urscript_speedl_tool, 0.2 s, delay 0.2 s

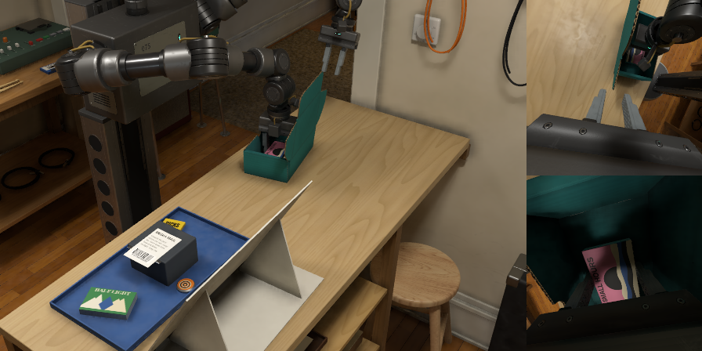R 34 1004 1603, 0 100 0, 92 0 -40, 69. L 191 792 1722, -23 93 -28, -91 -10 40, 30. Base. Camera 1879, -1 56 83, 100 1 0

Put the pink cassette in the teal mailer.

speedl(in_tool([0.000, 0.000, 0.003, 0.00, 0.00, 0.02]), a=5) # right
rq_move(100) # right
speedl(in_tool([0.000, 0.000, 0.000, 0.00, 0.00, 0.00]), a=5) # left
rq_move(186) # left
set_base([0.000, 0.000, 0.00])
